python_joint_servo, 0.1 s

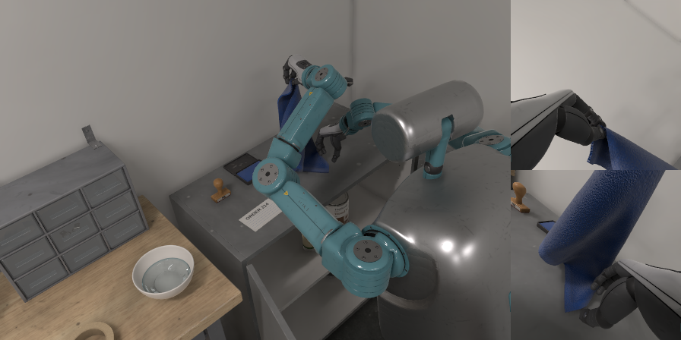R joints 87 39 -60 113 47 -89 65, 606 -147 850, 3 11 -99, 100 -2 3, 40, tips 15 19 124, 21 74 126, 4 74 125. L joints 112 -1 -56 85 17 -86 53, 671 -69 1136, 66 -10 -75, -73 15 -66, 0, tips 15 -39 125, 22 -50 126, 4 -47 125. Torso joints 127. Camera -230 709 1735, 66 -44 -61, -63 -77 -12
right.servo_j([1.517, 0.684, -1.048, 1.971, 0.817, -1.559, 1.133])
right.gripper.move(0.040)
right.move_thumb(0.015, 0.019, 0.124)
right.move_index(0.021, 0.074, 0.126)
right.move_middle(0.004, 0.074, 0.125)
left.servo_j([1.952, -0.021, -0.977, 1.481, 0.305, -1.506, 0.924])
left.gripper.move(0.000)
left.move_thumb(0.015, -0.039, 0.125)
left.move_index(0.022, -0.050, 0.126)
left.move_middle(0.004, -0.047, 0.125)
torso.move(0.127)

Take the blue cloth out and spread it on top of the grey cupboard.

right.servo_j([1.566, 0.588, -1.127, 1.905, 0.775, -1.638, 1.170])
right.move_thumb(0.016, 0.019, 0.124)
left.servo_j([1.951, -0.021, -0.977, 1.482, 0.303, -1.506, 0.925])
left.move_thumb(0.021, -0.081, 0.100)
left.move_index(0.017, -0.020, 0.109)
left.move_middle(0.005, -0.034, 0.117)
